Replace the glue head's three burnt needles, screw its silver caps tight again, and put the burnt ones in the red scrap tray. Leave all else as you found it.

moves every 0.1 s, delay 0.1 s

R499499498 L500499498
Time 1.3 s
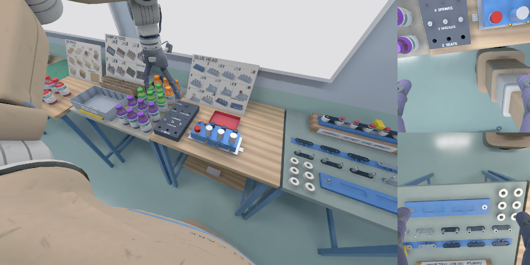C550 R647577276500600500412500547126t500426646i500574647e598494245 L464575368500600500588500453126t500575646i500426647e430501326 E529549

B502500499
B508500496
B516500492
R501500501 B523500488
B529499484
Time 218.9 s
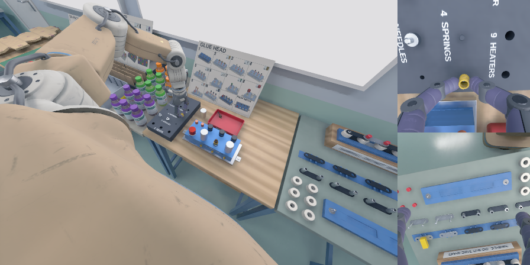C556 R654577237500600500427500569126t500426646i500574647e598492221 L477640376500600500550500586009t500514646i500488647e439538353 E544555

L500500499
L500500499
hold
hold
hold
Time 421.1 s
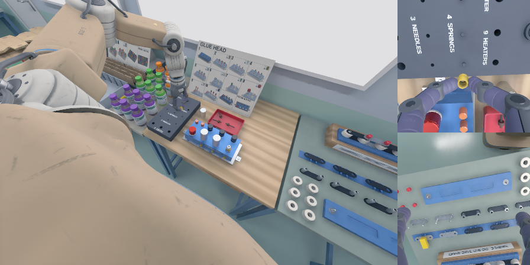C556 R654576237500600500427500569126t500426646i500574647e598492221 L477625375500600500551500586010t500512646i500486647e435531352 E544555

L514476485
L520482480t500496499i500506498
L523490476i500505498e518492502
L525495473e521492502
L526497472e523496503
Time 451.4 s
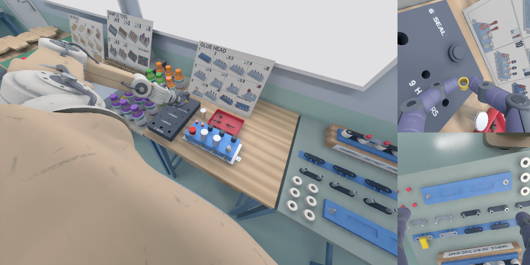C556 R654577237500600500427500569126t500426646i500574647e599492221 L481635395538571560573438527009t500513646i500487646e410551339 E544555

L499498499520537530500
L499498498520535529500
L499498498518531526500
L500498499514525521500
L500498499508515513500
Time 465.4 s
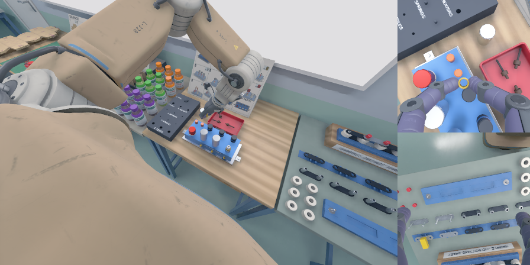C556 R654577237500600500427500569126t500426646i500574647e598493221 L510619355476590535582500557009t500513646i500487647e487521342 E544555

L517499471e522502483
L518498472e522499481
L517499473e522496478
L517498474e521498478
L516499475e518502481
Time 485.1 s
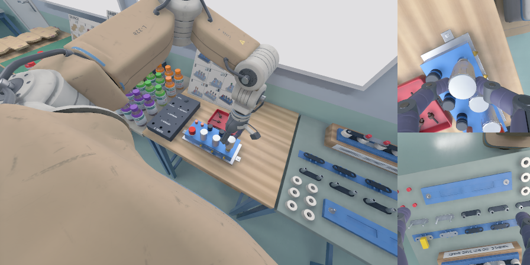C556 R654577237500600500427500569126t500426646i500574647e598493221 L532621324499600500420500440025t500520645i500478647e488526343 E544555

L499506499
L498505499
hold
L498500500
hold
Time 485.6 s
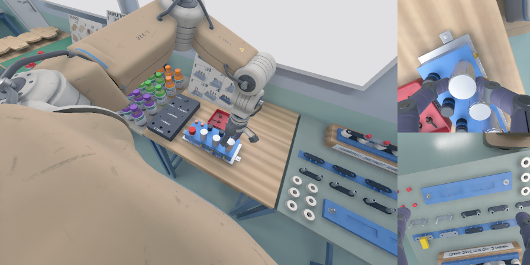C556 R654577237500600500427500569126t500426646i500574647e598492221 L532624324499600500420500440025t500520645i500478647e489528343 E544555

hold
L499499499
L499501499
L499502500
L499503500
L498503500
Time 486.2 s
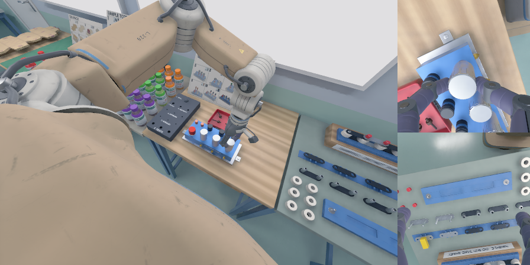C556 R654577237500600500427500569126t500426646i500574647e598493221 L532625324500600500420500440025t500520645i500478647e489529343 E544555

L498504500
L498503500
L498503499
L498502499
L498502500
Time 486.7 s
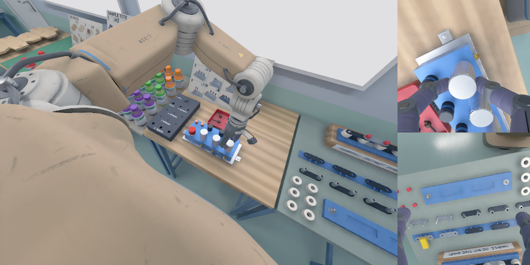C556 R654577237500600500427500569126t500426646i500574647e598492221 L531627324500600500420500440025t500520645i500478647e489530343 E544555

Lt500466481i500552463
hold
hold
L498499500500510500500
L498499500500520500500e502494498
L498500500500526500500
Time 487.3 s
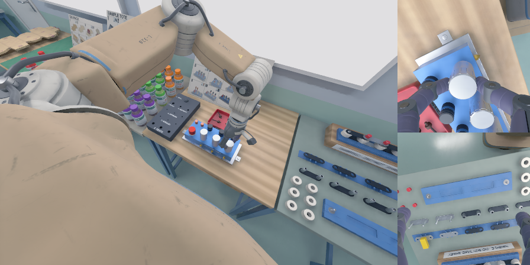C556 R654577237500600500427500569126t500426646i500574647e598493222 L531628324500600500417500444025t500520645i500479646e489531343 E544555

L498499500500529500500
L498500500500532500500
L498500500500534500500
L498500500500537500500
L498500500500538501500e505493496
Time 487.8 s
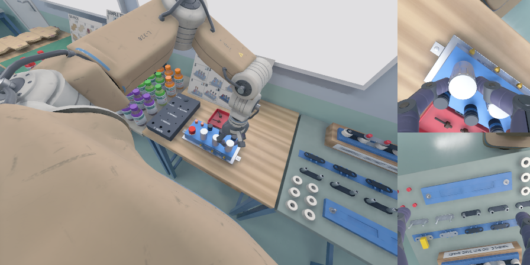C556 R654576237500600500427500569126t500426646i500574647e598492221 L531627324500600500400500493025t500520645i500479646e489527342 E544555

L498500499500542501500e506491495
L498500499500543500500e506492495
L498500499500546500500e505493495
L498500500500548500500e504495496
L498500500500549500500e502501498
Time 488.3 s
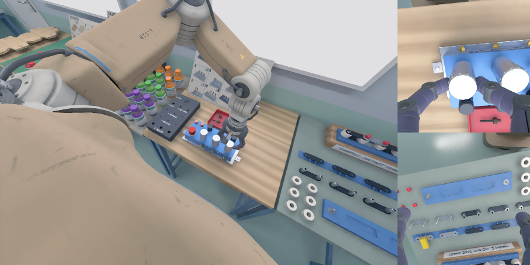C556 R654577237500600500427500569126t500426646i500574647e598493222 L531628324500600500421500562025t500520645i500479646e491524340 E544555

L498500499500551500500e502501498
L498500499500552500500e501503500
L498500499500554500500e503502499
L498500500500554500500e502503499
L498500500501555500500e503502498
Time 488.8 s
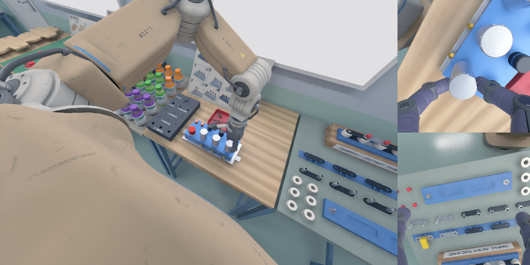C556 R654577237500600500427500569126t500426646i500574647e598492221 L531628324500600500499500600025t500520645i500479646e491523340 E544555

L498500500501555500500e502503499
L498500500500555500500e502502499
L498500500500554500500e502501499
L498500500500555500500e501502500
L498500500501555500500
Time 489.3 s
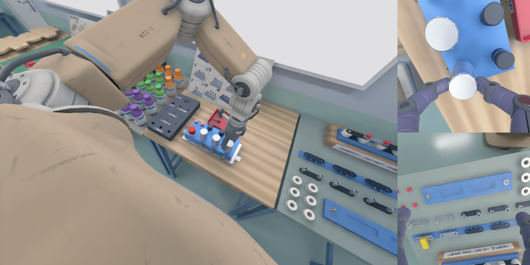C556 R654577237500600500427500569126t500426646i500574647e598492222 L532628325500600500581500558025t500520645i500479646e492523340 E544555

L497500500500554500500e501503500
L498500500500553500500e501502500
L498500500500551499500e499504501
L498500500500551499500e500501500
L498500500500548500500e502500499
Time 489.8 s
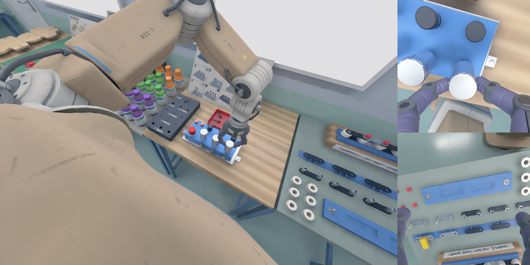C556 R654577237500600500427500569126t500426646i500574647e598493222 L532628324500600500595500468025t500520645i500479646e492523340 E544555

L498500500500547500500e501502500
L498500500500545500500e501501499
L498500500500543499500e500501500
L499500500500541499500e501503500
L499500500500538500500e501502500
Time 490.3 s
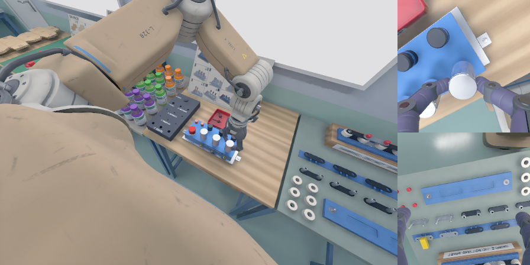C556 R654576237500600500427500569126t500426646i500574647e598492221 L532628324500600500542500409025t500520645i500479646e492522339 E544555

L498500500500536500500e503499498
L499500500500533500500
L499500500500530500500
L498500500500528500500
L498500500500524500500
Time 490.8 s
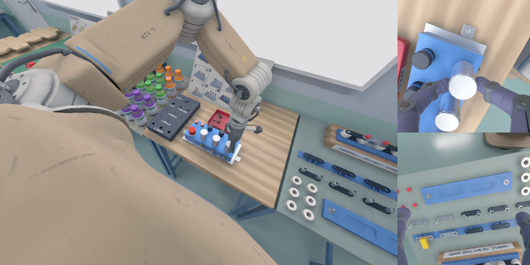C556 R654577237500600500427500569126t500426646i500574647e598493222 L532629324500600500482500402025t500520645i500479646e493522339 E544555

L498500500500515500500
hold
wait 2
Lt500481493i500530487
Lt500501500i500501500
L498499500t500502500i500498500
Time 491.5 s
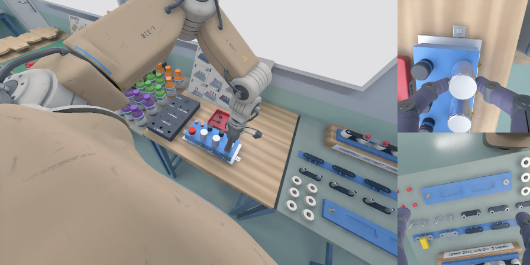C556 R654577237500600500427500569126t500426646i500574647e598493222 L532629324500600500460500409026t500521645i500478646e494521338 E544555

L498499500499498500500t500504500i500497500
L499499500500490500500t500505500i500495500
L499499500500481499500t500506500i500495500
L499499499500474499500t500503500i500497500
L499498499500471500500
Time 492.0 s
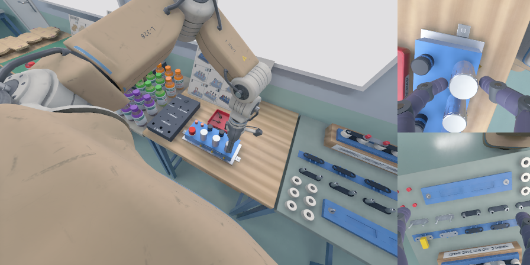C556 R654577237500600500427500569126t500426646i500574647e598493222 L532629324500600500476500403039t500528646i500472647e493521338 E544555

L499498500500468500500
L499499500500466500500
L499499500500463500500
L499499500500461500500
L499499500500459500500
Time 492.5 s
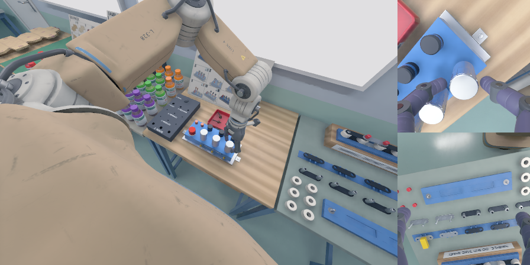C556 R654577237500600500427500569126t500426646i500574647e598493222 L532629324500600500535500406040t500528646i500472647e492525340 E544555

L499499500500456500500
L499499500500455500500e499506501
L498499500501453500500
L498498500501452500500
L498498499500449500500
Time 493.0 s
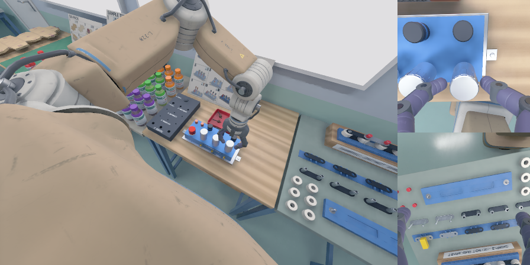C556 R654576237500600500427500569126t500426646i500574647e598492221 L532628325500600500591500458040t500528646i500472647e490527342 E544555

L498499500500447500500
L498500499500446500500
L499499499500446500500
L499499499500445500500
Re503502499 L498499499500446500500e500505500
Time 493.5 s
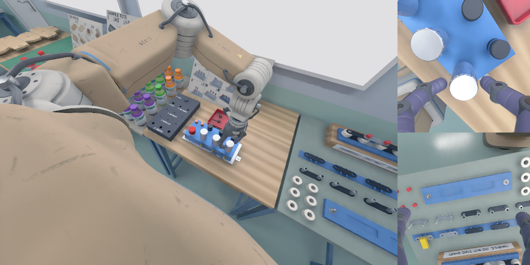C556 R654576237500600500427500569126t500426646i500574647e598492221 L532628324500600500587500549040t500528646i500472647e488533343 E544555

L498499500500446500500e501498499
L498498499500444500500e501499500
L499498499500444500500e501500499
L498499499500447500500e501500499
L498499499500446500500e500504500
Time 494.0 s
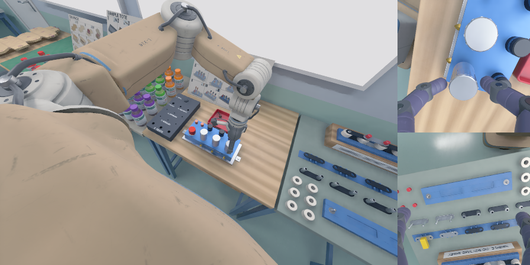C556 R654576237500600500427500569126t500426646i500574647e598492221 L531628324500600500509500600040t500528646i500472647e488533344 E544555

L498499500500448500500e501499500
L498500500500448500500e501501500
L499499499500450500500e501502499
L499498499500452500500e501501500
L499498499500453500500e502499499
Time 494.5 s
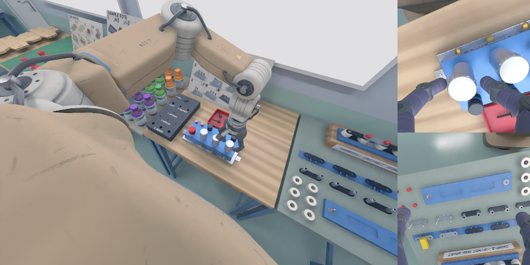C556 R654576237500600500427500569126t500426646i500574647e598492221 L531628324500600500428500569040t500528646i500472647e488534344 E544555

L499499499500455500500e501502499
L499499499500457500500e502499499
L498499499500459500500e501499500
L499497500500462499500
L498499500500464500500
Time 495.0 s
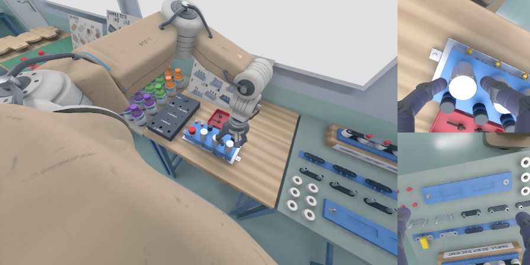C556 R654576237500600500427500569126t500426646i500574647e598492221 L531628324500600500400500500040t500528646i500472647e488533343 E544555

L499499500500467500500
L499500500500470500500
L499499500500473500500
L498498500500477500500
L498498499500486500500e501498499
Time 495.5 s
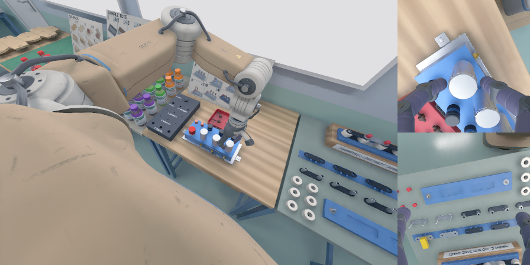C556 R654576237500600500427500569126t500426646i500574647e598492221 L531628324500600500415499448040t500528646i500472647e487536344 E544555

L498499499500494500500e502498499
hold
hold
Lt500496501i500505500
hold
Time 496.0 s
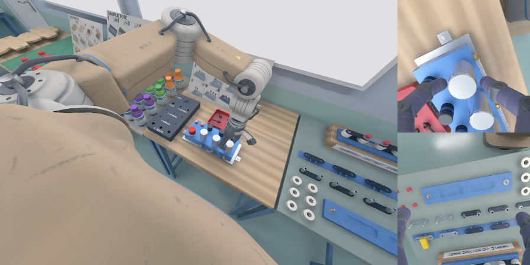C556 R654577237500600500427500569126t500426646i500574647e598492221 L531628324499600500420499441038t500527646i500473647e487537344 E544555

Lt500495500i500505500
Lt500494500i500502500
Lt500494500i500500499
Lt500499499i500503499
Lt500486494i500524491
Lt500473487i500542479
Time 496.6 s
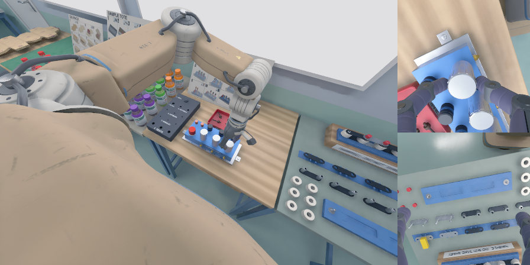C556 R654577237500600500427500569126t500426646i500574647e598492221 L531628324499600500420499441030t500522647i500475647e487537344 E544555

Lt500464479i500551466
Li500549468
Li500549468
hold
Li500550467
L499498500500501500500
L499498500500509500500
